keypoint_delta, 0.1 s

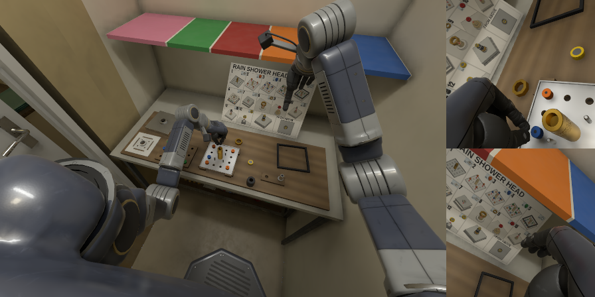R 201 317 445, 0 100 0, 39 0 92, 96, tips 15 -12 123, 21 106 124, 4 106 125, -13 107 122, -28 104 102. L -18 618 503, 0 100 0, -89 0 -46, 0, tips 12 -41 125, 17 -52 125, 7 -44 67, -10 -41 60, -21 -41 54. Camera 689, 0 80 61, 100 0 0

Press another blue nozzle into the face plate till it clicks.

R500500500 L499500500t505480492i503519492m500499501r500500501l500501501
